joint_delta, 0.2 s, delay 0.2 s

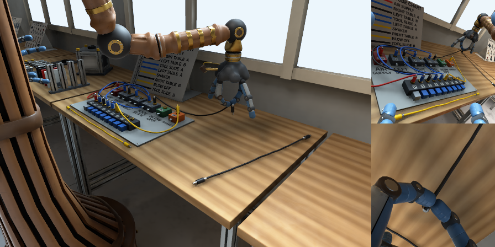R joints -19 15 49 89 -11 -98 -20, 586 -430 109, 1 0 -100, 98 -18 1, 0, tips 0 -9 165, 121 0 174, 0 10 165, -121 0 175. L joints 13 -56 33 98 126 -90 34, 123 297 244, 84 -55 1, -19 -26 95, 195, tips 0 110 179, 110 0 179, 0 -109 179, -109 0 179. Torso joints 622. Camera -220 -1006 505, 63 64 -44, 72 -70 0

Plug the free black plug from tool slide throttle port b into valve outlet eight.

R437398522599574469692500t500506495i500500500m500490494r500500500 Lt500501500i500500500m500500500r499500500
